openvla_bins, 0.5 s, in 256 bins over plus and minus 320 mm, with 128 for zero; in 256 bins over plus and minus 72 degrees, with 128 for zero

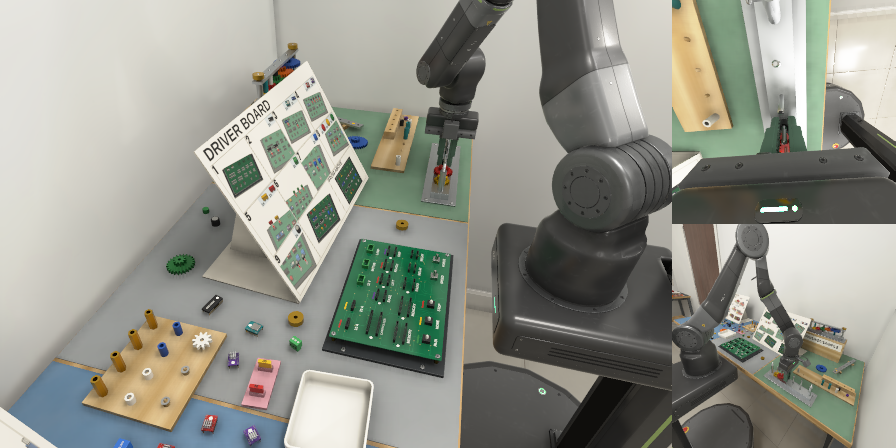R 260 -152 1053, -1 79 62, 97 16 -19, 11. Camera 1372, 1 -79 -62

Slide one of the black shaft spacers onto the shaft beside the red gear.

128 131 130 128 128 128 51
